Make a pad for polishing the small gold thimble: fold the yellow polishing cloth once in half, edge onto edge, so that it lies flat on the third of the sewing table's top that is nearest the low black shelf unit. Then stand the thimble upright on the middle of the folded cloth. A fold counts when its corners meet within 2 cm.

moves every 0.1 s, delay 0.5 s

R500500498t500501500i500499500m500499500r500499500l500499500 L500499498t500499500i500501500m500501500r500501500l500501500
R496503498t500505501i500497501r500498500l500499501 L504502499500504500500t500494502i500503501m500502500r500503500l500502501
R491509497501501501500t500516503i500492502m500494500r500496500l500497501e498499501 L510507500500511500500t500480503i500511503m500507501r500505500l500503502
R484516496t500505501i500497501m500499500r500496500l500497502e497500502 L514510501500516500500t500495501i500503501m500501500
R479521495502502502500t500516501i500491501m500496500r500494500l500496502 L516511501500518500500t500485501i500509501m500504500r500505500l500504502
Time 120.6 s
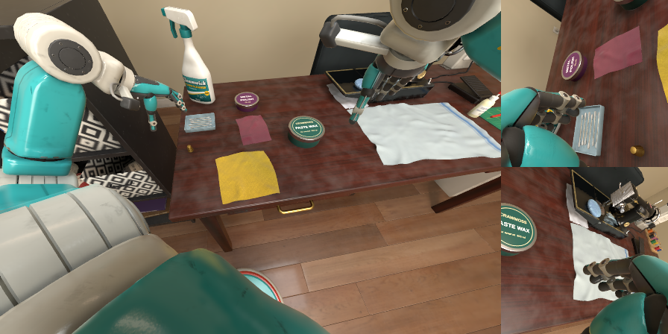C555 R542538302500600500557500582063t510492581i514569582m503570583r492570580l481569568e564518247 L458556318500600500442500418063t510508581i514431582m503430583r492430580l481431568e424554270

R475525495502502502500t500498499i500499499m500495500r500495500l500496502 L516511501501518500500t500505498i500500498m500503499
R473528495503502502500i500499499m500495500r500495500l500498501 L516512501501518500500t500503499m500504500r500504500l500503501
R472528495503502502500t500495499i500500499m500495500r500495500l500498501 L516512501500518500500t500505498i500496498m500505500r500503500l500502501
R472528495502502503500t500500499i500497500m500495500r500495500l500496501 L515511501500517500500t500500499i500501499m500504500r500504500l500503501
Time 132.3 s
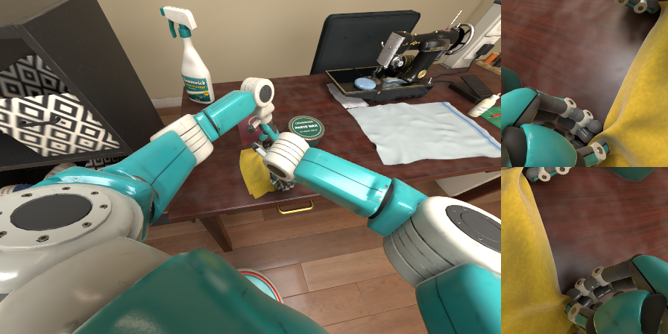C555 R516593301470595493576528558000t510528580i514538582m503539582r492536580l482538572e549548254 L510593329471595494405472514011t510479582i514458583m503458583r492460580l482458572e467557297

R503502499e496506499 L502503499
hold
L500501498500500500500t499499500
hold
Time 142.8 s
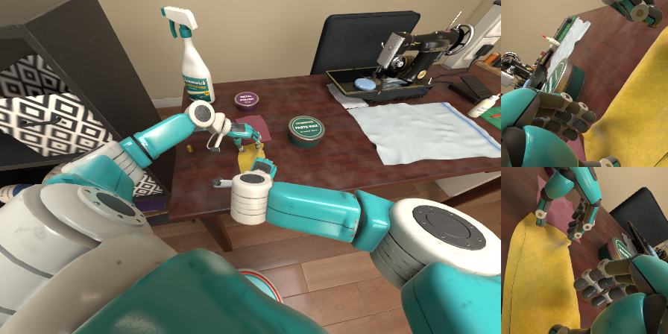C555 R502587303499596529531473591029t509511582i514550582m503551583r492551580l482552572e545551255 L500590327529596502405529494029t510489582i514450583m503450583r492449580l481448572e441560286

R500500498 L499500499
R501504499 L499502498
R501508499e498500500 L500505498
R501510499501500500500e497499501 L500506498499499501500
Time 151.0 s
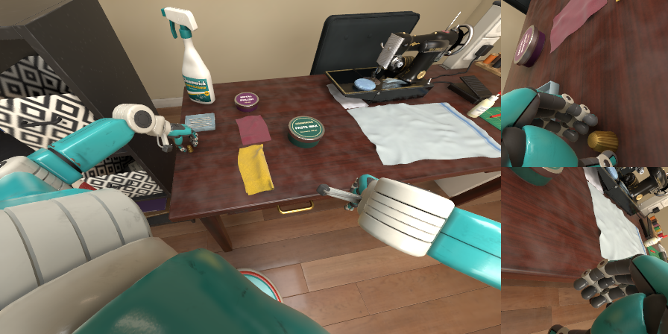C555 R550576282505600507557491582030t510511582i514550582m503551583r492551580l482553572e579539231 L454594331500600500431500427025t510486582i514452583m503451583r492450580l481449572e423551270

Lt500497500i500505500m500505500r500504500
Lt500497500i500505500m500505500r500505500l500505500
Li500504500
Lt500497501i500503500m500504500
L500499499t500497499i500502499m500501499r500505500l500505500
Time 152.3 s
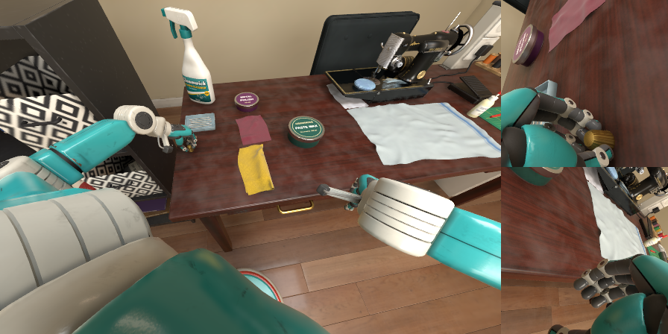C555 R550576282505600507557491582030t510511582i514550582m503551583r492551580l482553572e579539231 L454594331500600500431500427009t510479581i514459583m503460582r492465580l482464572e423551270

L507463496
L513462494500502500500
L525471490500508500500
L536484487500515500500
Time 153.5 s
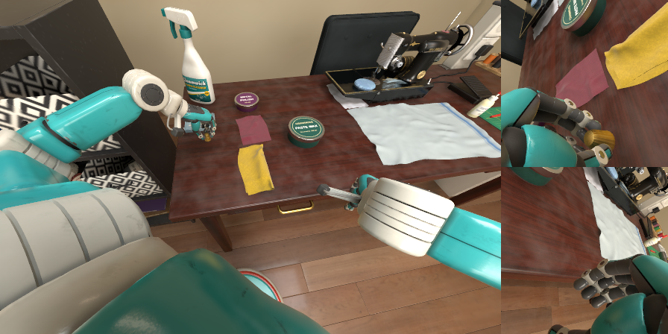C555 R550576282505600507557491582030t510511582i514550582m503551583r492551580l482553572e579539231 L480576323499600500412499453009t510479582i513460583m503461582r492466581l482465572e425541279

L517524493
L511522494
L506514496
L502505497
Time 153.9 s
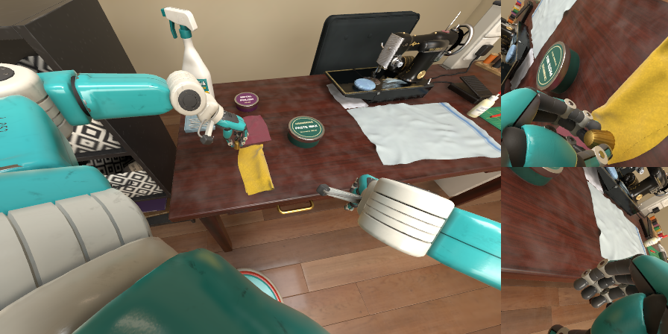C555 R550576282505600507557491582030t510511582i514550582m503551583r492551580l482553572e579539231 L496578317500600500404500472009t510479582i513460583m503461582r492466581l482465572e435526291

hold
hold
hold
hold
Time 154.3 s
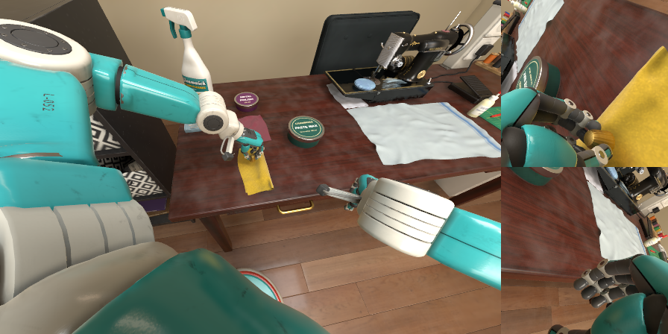C555 R550576282505600507557491582030t510511582i514550582m503551583r492551580l482553572e579539230 L502588315500600500403500474009t510479582i513460583m503461582r492466581l482465572e442524296

hold
L499499498
hold
Lt500491497i500508497m500502500
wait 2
L501506497500501500500
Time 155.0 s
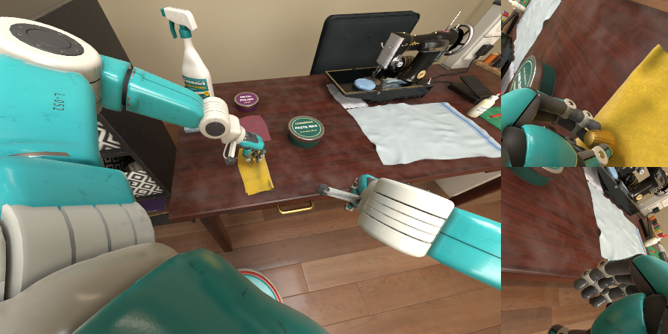C555 R550576282505600507557491582030t510511582i514550582m503551583r492551580l482553572e579539230 L502588315500600500403500474009t510479582i513460583m503461582r492466581l482465572e442524296

L501513497e512497506
L501513497e512498506
L500509498
L500505498
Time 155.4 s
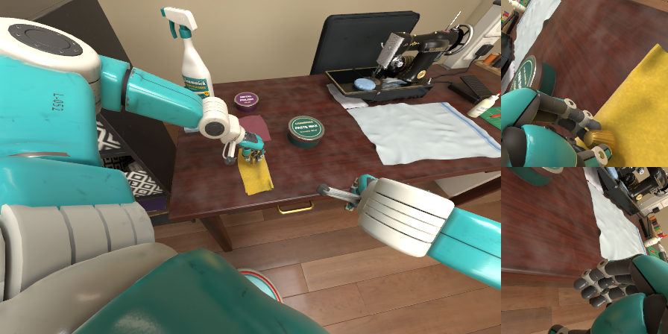C555 R550576282505600507557491582030t510511582i514550582m503551583r492551580l482553572e579539231 L502588315500600500403500474009t509479582i514460583m502461583r492466581l482465572e442525296

hold
hold
Lt503491497i500507498
Lt502493498i500505499m500502499
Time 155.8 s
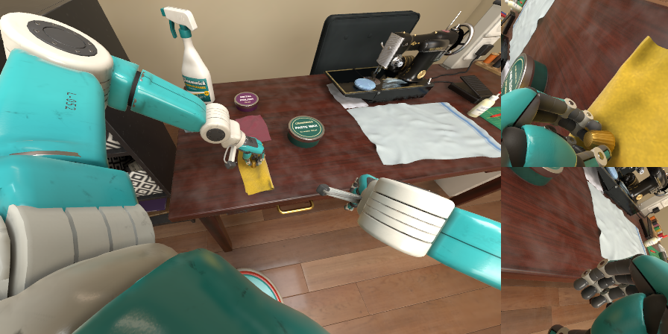C555 R550576282505600507557491582030t510511582i514550582m503551583r492551580l482553572e579539230 L502592315500600500403500475009t509479582i514460583m502461583r492466581l482465572e445525297

Lt500498500i500502500m500501500
Lt499501500i499499500m500499500r500499500l500499500
Lt499503500i499497499m500496500r500496500l500496500
Lt500505500i500495500m500494500r500494500
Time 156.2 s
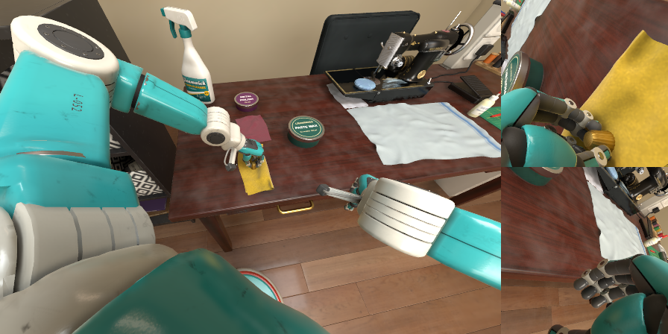C555 R550576282505600507557491582030t510511582i514550582m503551583r492551580l482553572e579539231 L502593315500600500403500475009t509479582i514460583m502461583r492466581l482465572e446525298

Lt500508500i500492500m500491500r500488500l500488500
Lt501505500i500494500m500494500r500491500
Lr500492500
Lr500495500l500495500
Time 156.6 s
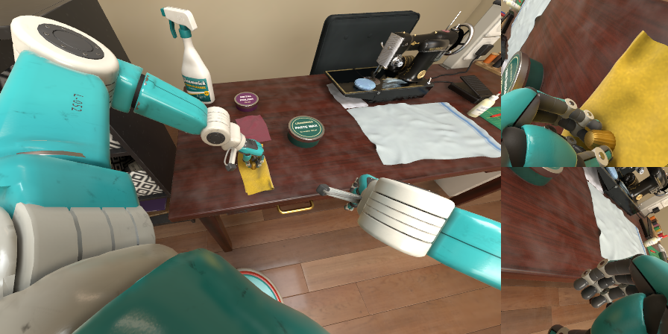C555 R550576282505600507557491582030t510511582i514550582m503551583r492551580l482553572e579539231 L502593315500600500403500475012t509481582i514459583m502459583r492465580l482464572e446525298

hold
L500497498t500502500i500498500m500498499r500496500l500495500
L500487498
L499477498t500503500i500497500m500497500r500497500l501496500
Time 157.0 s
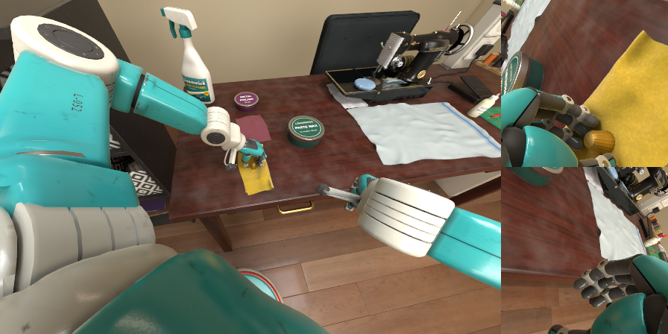C555 R550576282505600507557491582030t510511582i514550582m503551583r492551580l482553572e579539231 L502593315500600500403500475025t509487582i514452583m502452583r492455581l481453572e446525298

L495471500
L489470504501500500500t500502500i500498500m500498500r500498500
L478474511
L469481517t500501500m500499500
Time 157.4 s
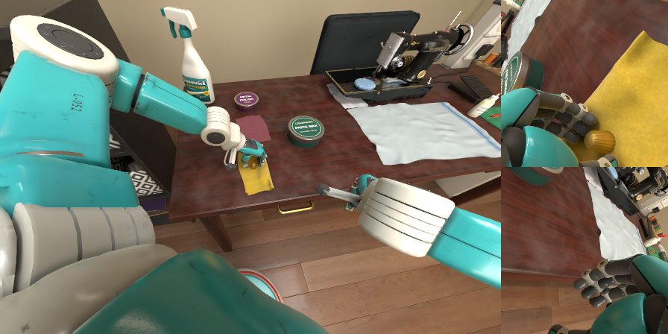C555 R550576282505600507557491582030t510511582i514550582m503551583r492551580l482553572e579539230 L502592315500600500403500475027t510487582i514450583m502451583r492450581l481449572e445524297

L469487516
L475490512
L486494506500500500500
hold
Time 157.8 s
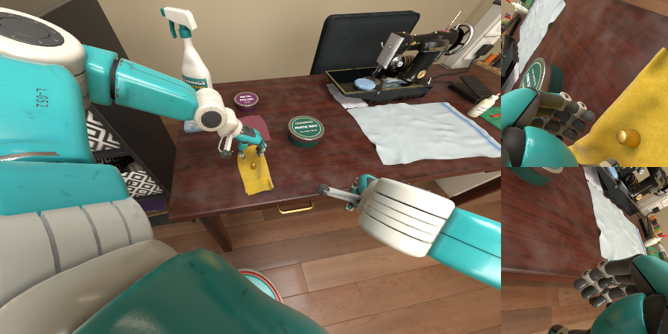C555 R550576282505600507557491582030t510511582i514550582m503551583r492551580l482553572e579539231 L497580318500600500403500475032t509490582i514448583m502448583r492448581l482446572e436523292

hold
hold
hold
hold
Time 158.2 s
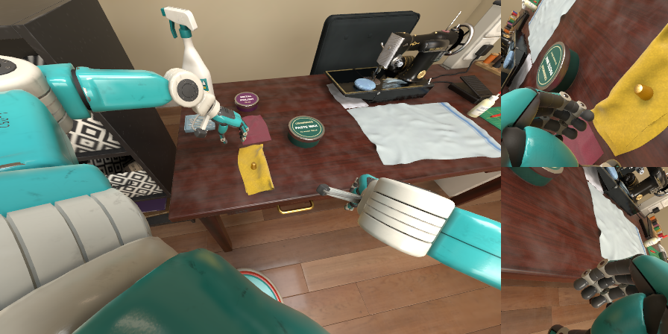C555 R550576282505600507557491582030t510511582i514550582m503551583r492551580l482553572e579539230 L488576323500600500403500475033t509491582i514448583m502447583r492447581l482446572e430530287

hold
hold
hold
hold
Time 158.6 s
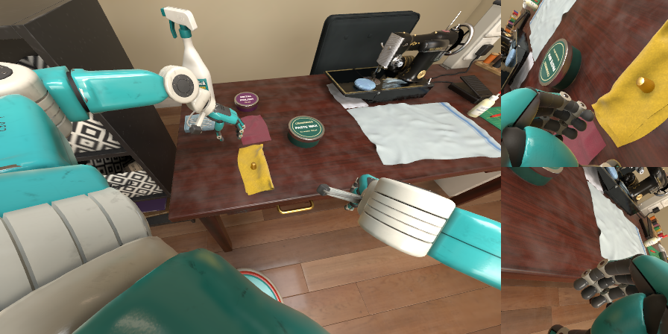C555 R550576282505600507557491582030t510511582i514550582m503551583r492551580l482553572e579539230 L487576324500600500403500475033t509491582i514448583m502447583r492447581l482446572e430530287

hold
hold
hold
hold
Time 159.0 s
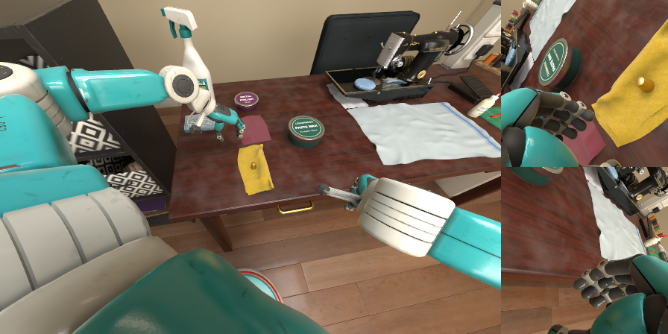C555 R550576282505600507557491582030t510511582i514550582m503551583r492551580l482553572e579539230 L487576324500600500403500475033t509491582i514448583m502447583r492447581l482446572e430530287

hold
hold
hold
hold
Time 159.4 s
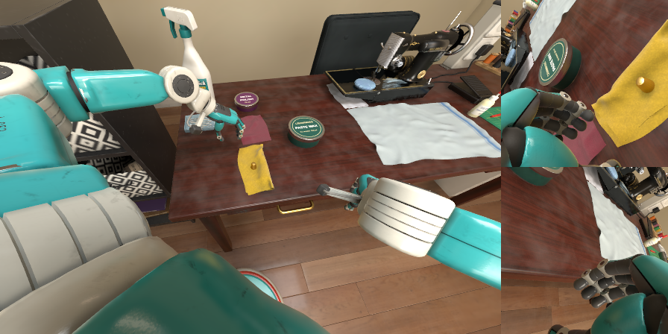C555 R550576282505600507557491582030t510511582i514550582m503551583r492551580l482553572e579539230 L487576324500600500403500475033t509491582i514448583m502447583r492447581l482446572e430530287

done
